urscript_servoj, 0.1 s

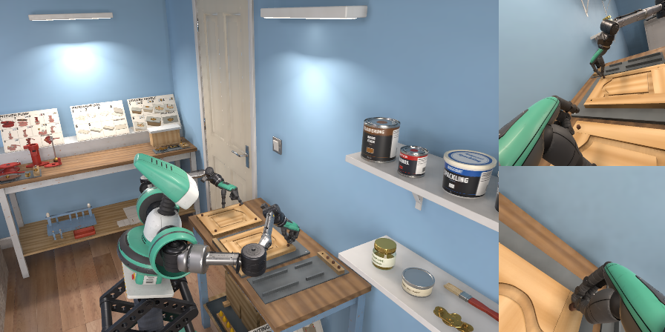R joints 105 33 -85 92 59 -72 56, 649 -65 59, 0 0 -100, 99 11 0, 0, tips 15 46 123, 24 50 125, 6 50 124, -10 43 56, -22 42 51. L joints 136 95 -116 109 135 -54 -40, 495 305 108, 6 -41 -91, -68 65 -34, 72, tips 15 12 123, 15 -105 124, 6 -44 74, -10 -40 66, -21 -40 59. Torso joints 130. Base. Camera -81 -1460 1089, 33 86 -38, 93 -37 -2
servoj([1.8355, 0.5783, -1.4813, 1.6066, 1.0279, -1.2621, 0.9850]) # right
rq_move(255) # right
set_thumb([0.015, 0.046, 0.123]) # right
set_index([0.024, 0.050, 0.125]) # right
set_middle([0.006, 0.050, 0.124]) # right
set_ring([-0.010, 0.043, 0.056]) # right
set_little([-0.022, 0.042, 0.051]) # right
servoj([2.3810, 1.6573, -2.0251, 1.8975, 2.3501, -0.9502, -0.7058]) # left
rq_move(65) # left
set_thumb([0.015, 0.012, 0.123]) # left
set_index([0.015, -0.105, 0.124]) # left
set_middle([0.006, -0.044, 0.074]) # left
set_ring([-0.010, -0.040, 0.066]) # left
set_little([-0.021, -0.040, 0.059]) # left
set_torso([0.130])
set_base([0.000, 0.000, 0.0000])

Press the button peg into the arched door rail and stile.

servoj([1.8445, 0.5753, -1.4726, 1.6019, 1.0380, -1.2737, 0.9762]) # right
set_thumb([0.017, 0.062, 0.115]) # right
set_index([0.021, 0.040, 0.121]) # right
set_middle([0.005, 0.042, 0.120]) # right
set_ring([-0.011, 0.044, 0.055]) # right
set_little([-0.021, 0.041, 0.052]) # right
servoj([2.3795, 1.6558, -2.0273, 1.8959, 2.3514, -0.9485, -0.7081]) # left
rq_move(66) # left
set_thumb([0.015, 0.011, 0.123]) # left
set_index([0.015, -0.106, 0.124]) # left
set_base([0.000, 0.000, -0.0001])
